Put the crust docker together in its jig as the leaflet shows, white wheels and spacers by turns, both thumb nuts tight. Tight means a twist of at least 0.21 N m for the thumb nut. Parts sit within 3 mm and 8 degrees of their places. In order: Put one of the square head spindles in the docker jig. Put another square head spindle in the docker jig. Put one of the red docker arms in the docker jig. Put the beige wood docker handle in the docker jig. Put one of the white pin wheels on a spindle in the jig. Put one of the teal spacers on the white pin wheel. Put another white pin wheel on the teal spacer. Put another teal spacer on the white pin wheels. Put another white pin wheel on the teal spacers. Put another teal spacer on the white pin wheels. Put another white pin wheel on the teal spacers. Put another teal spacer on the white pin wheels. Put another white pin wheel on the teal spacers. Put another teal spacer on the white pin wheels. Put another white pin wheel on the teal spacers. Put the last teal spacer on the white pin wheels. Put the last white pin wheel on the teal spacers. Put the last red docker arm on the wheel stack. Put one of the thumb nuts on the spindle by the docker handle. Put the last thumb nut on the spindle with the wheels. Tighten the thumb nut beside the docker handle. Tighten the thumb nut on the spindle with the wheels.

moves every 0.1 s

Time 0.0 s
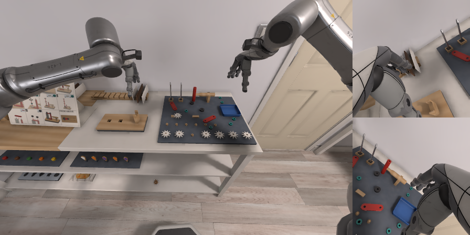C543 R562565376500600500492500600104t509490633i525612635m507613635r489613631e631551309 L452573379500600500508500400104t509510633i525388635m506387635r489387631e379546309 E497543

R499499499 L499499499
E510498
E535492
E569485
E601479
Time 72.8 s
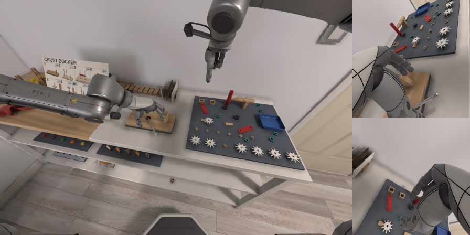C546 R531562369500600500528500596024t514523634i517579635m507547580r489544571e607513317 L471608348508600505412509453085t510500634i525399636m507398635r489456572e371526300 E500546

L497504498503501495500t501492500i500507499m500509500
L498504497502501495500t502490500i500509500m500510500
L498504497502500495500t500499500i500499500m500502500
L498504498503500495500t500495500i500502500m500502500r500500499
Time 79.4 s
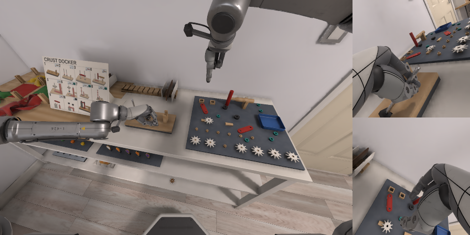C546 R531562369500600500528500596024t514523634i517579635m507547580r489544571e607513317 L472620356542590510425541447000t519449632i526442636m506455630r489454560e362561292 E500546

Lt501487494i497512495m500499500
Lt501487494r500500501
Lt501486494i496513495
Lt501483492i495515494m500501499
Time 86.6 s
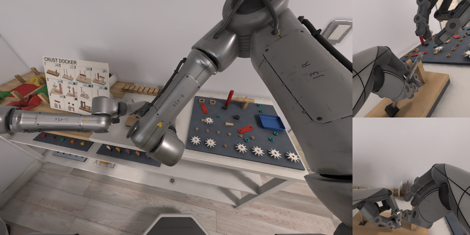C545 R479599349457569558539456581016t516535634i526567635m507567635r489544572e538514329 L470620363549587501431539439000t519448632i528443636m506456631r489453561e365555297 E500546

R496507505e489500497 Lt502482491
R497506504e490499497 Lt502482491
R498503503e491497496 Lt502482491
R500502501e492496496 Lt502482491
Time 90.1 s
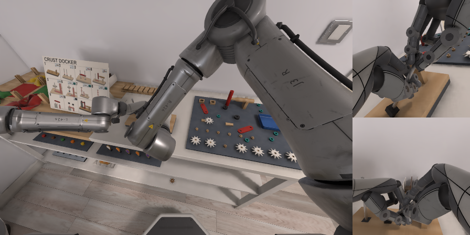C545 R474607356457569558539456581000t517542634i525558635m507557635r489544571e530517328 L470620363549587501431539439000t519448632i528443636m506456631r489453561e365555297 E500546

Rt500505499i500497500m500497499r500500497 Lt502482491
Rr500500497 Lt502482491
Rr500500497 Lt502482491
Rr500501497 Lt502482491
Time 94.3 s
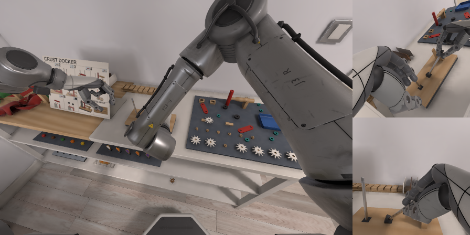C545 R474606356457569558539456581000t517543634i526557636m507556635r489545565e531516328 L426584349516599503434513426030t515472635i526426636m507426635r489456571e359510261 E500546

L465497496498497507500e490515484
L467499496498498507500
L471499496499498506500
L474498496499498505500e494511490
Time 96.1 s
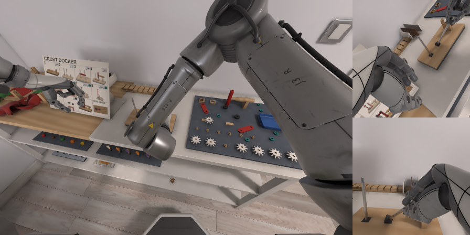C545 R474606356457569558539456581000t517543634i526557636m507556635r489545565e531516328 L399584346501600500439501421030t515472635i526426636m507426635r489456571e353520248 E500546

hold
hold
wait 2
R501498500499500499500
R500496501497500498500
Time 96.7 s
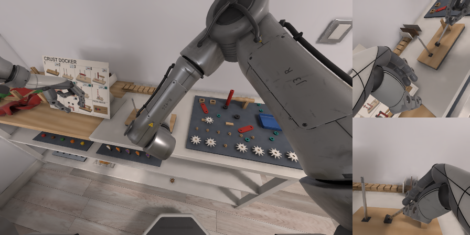C545 R474606356458570558539457581000t517543634i526557636m507556635r489545565e531516328 L399584346501600500439501421030t515472635i526426636m507426635r489456571e353520248 E500546

R498494503495500497500
R498493504494501496500
R497492505493501496500
R496491505492501496500
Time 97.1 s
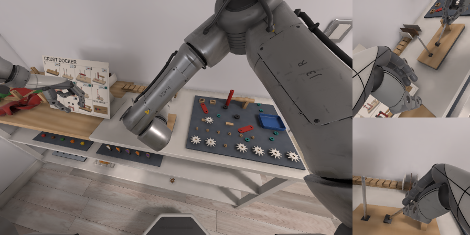C545 R472604358463578551537462585000t517543634i526557636m507556635r489545565e534512327 L399584346501600500439501421030t515472635i526426636m507426635r489456571e353520248 E500546

R495490506491501495500
R495490507490501494500t500505499
R494491508490501494500t500505498i499497499
R495492508490501494500t500505498r500500499
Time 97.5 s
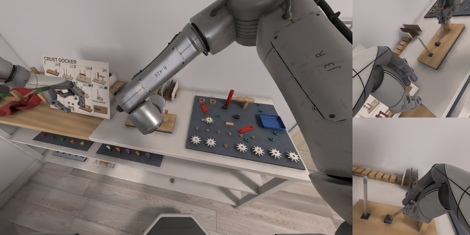C545 R470601361471587540536471589000t517543634i526557636m507556635r489545565e537507326 L399584346501600500439500421030t515472635i526426636m507426635r489456571e353520248 E500546

R495492508491501494500t500505498m500497499
R495493507491500495500
R495494506492500495500
R496495506494501496500
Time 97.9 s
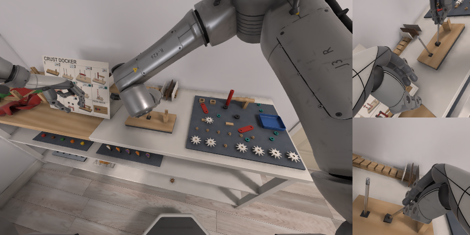C545 R468599364479593529535479591000t517543634i526557636m507556635r489545564e539506326 L399584346501600500439500421030t515472635i526426636m507426635r489456571e353520248 E500546

R497496505495500497500e497500500
R498497503496500498500
hold
R501499499499500500500
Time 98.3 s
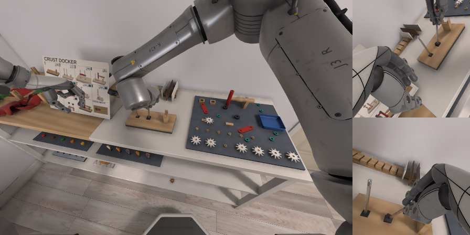C545 R467599365482595525535482592000t517543634i526557636m507556635r489545564e538506326 L399584346501600500439501421030t515472635i526426636m507426635r489456571e353520248 E500546

hold
hold
hold
R500498500500500499500
R499498501499500499500
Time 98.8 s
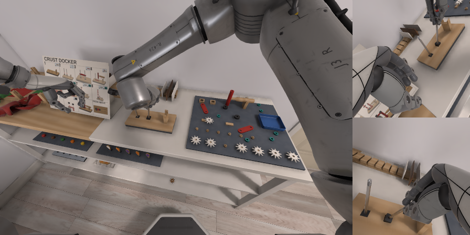C545 R467599365482595525535483592000t517543634i526557636m507556635r489545564e538506326 L399584346501600500439500421030t515472635i526426636m507426635r489456571e353520248 E500546

R498498503497500498500
R498498504495500497500
R496497506494500496500
R495496507494500496500
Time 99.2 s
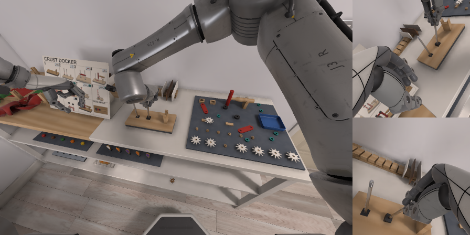C545 R465598367487597519534487593000t517543634i526557636m507556635r489545564e537507326 L399584346501600500439500421030t515472635i526426636m507426635r489456571e353520248 E500546

R495497508493500495500
R495497508493500495500
R495498508493500495500
R495498507493500495500
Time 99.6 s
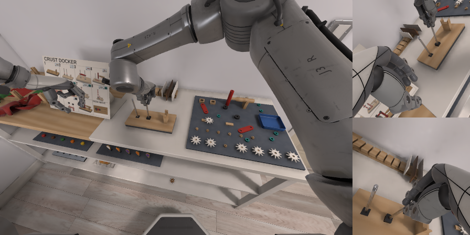C545 R463598370494599508534494594000t517543634i526557636m507556635r489545564e535510327 L399584346500600500439500421030t515472635i526426636m507426635r489456571e353520248 E500546

R496499506494500496500
R496499504495500497500
R498499503497500498500
R499498502t500504499m500498499
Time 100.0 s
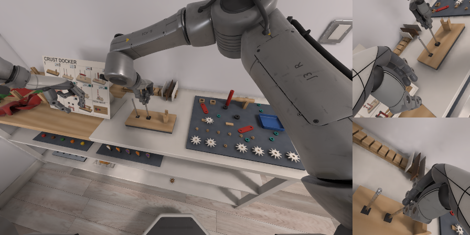C545 R461598372500600501534500594000t517543634i525557636m507556635r489545564e532514327 L399584346501600500439500421030t515472635i526426636m507426635r489456571e353520248 E500546

Rt500504499m500499499
R501499499500500500500t500504499
R501499499r500500501
Rt500504499
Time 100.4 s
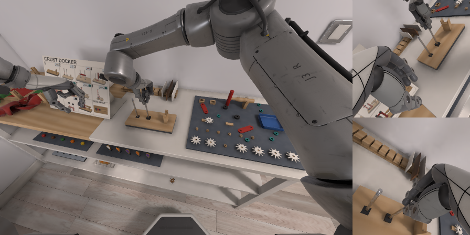C545 R461598373500600500534500594000t517543634i525557636m507556635r489545564e532514328 L399584346501600500439501421030t515472635i526426636m507426635r489456571e353520248 E500546

hold
R501499499500498500500
R502498499500497500500
hold
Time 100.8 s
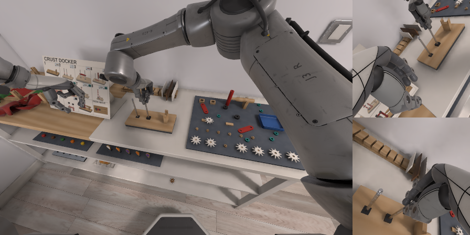C545 R461598373500600500531500595000t517543634i525557636m507556635r489545565e532514328 L399584346501600500439501421030t515472635i526426636m507426635r489456571e353520248 E500546

hold
R501500498
hold
R501501499
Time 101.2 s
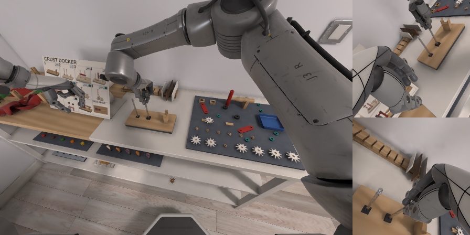C545 R461598372500600500531500595000t517543634i525557636m507556635r489545565e532514328 L399584346501600500439501421030t515472635i526426636m507426635r489456571e353520248 E500546

R501501499
hold
hold
hold
R501500499
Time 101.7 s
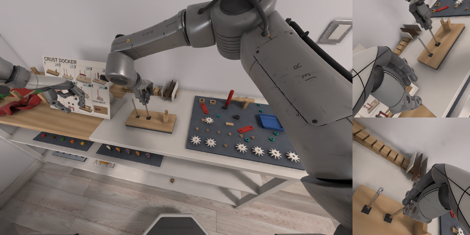C545 R461599372500600500531500595000t517543634i525557636m507556635r489545565e532514328 L399584346501600500439500421030t515472635i526426636m507426635r489456571e353520248 E500546

R501501499
R502502499
R502502499
R501501499
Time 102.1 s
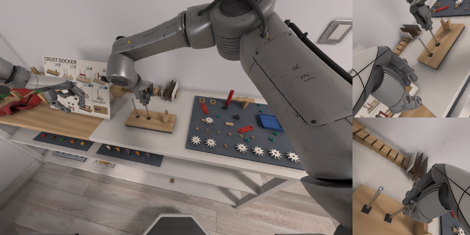C545 R461600373500600500531500595000t517543634i525557636m507556635r489545565e532515328 L399584346501600500439500421030t515472635i526426636m507426635r489456571e353520248 E500546

R501501499
hold
hold
hold
R501499498t500503499i500498499m500499500
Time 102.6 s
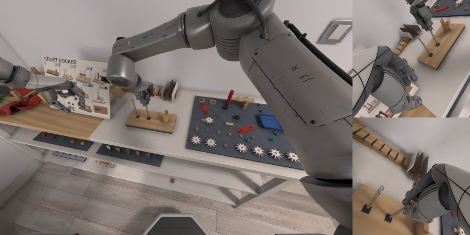C545 R461600373500600500531500595000t517543634i525557636m507556635r489545565e532515328 L399584346501600500439501421030t515472635i526426636m507426635r489456571e353520248 E500546

Rt500499500i500502500m500503500r500499503
R501499499t499495500i500506500m500507500r500499505
Rt499494500i500507500m500508500r500499506
Rt499494500i500506500m500507501
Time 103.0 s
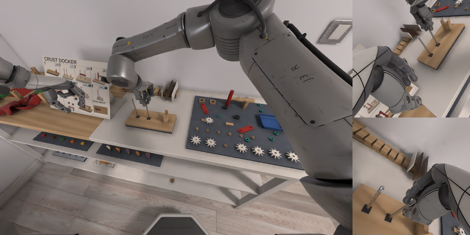C545 R461600373500600500531500595007t517539634i526563636m507562635r489543570e532515328 L399584346501600500439501421030t515472635i526426636m507426635r489456571e353520248 E500546

Rm500505501
Rt500499500
Rm500501500
Ri500499500m500499500
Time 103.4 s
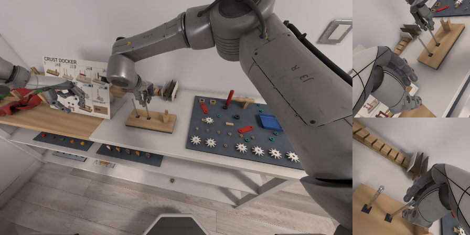C545 R461600373500600500531500595014t516536634i526566636m507566636r489543572e532515328 L399584346501600500439501421030t515472635i526426636m507426635r489456571e353520248 E500546

hold
hold
hold
hold
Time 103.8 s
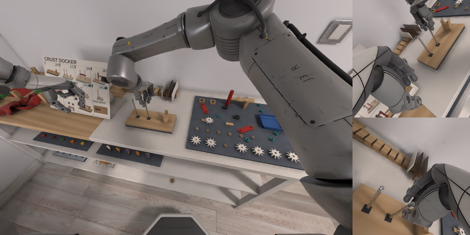C545 R461600373500600500531500595013t516537634i526565636m507565636r489543572e532515328 L399584346501600500439501421030t515472635i526426636m507426635r489456571e353520248 E500546

hold
hold
hold
hold
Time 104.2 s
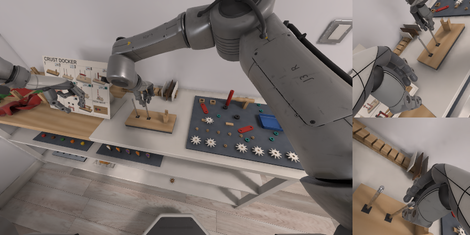C545 R461600373500600500531500595013t516537634i526565636m507565636r489543572e532515328 L399584346501600500439500421030t515472635i526426636m507426635r489456571e353520248 E500546

hold
Rt499496500i500503500m500503500
R501498499t500498500i500502500m500501500
R501494499t499495500i500505500m500504500
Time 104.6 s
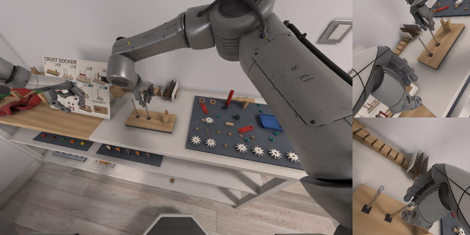C545 R461600373500600500531500595017t516534634i526567636m507567636r489543572e532515328 L399584346501600500439501421030t515472635i526426636m507426635r489456571e353520248 E500546

R501489499t500499500i500501500m500501500
R501481498t499496500i500504500m500504500
R503474499t500499500i500501500m500501500
R509470502500502500500t499496500i500504500m500504500
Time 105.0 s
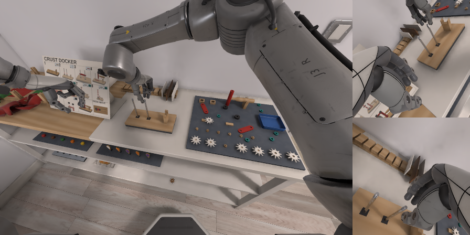C545 R462592373500600500531500595023t515531634i526570636m507570636r489543572e533511327 L399584346501600500439501421030t515472635i526426636m507426635r489456571e353521248 E500546

R517472505500505500500t500499500i500501500m500501500
R529482508500510500500t499496500i500504500m500504500
R539492510500515500500t500499500i500501500m500501500
R545499512500518500500t499496500i500504500m500504500
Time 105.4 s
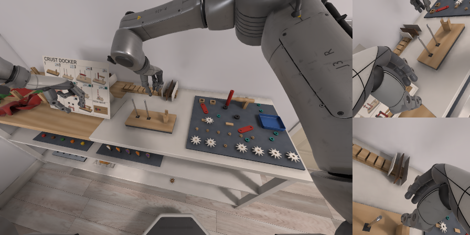C545 R474586377500600500547500588029t515528634i526573636m507573636r489543572e540507327 L399584346501600500439501421030t515472635i526426636m507426635r489456571e353520248 E500546

R548500514500519500500t500499500i500501500m500501500
R549500514500519499500t499496500i500504500m500504500
R550500513500519499500t499494500i500506500m500506500
R549500513500519499500t499491500i500509500m500509500
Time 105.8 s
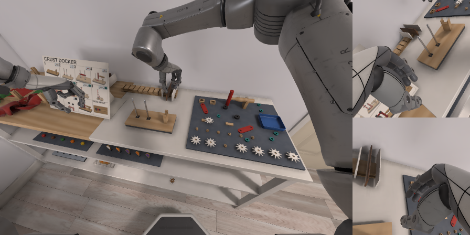C545 R495586383500600501569500572039t514523634i526579636m507579636r489543572e550507328 L399584346501600500439501421030t515472635i526426636m507426635r489456571e353521248 E500546

R549500513500518500500t498489500i500511500m500511500e519502502
R549500514500518500500t498489500i500511500m500511500
R549500514500518499500t498490500i500510500m500510500
R549501513499519499500
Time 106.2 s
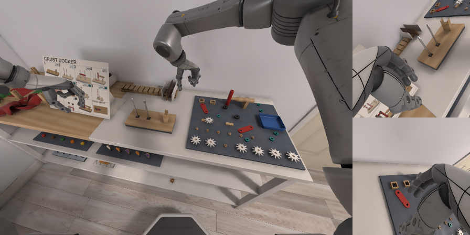C545 R514586390500600500585500552065t512510634i526592636m507592636r489543572e560507329 L399584346501600500439501421030t515472635i526426636m507426635r489456571e352521248 E500546

R548502513500519500500
R542503511500518500500
R536504509500518499500
R531509508500516499500
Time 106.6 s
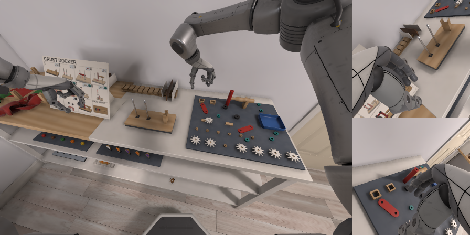C545 R531588395500600500596500527069t512508634i526593636m507593636r489543572e566511330 L399584345501600500439501421030t515472635i526426636m507426635r489456571e352521248 E500546

R529515508500514500500
R527528507500508500500
R524538506
R516541503
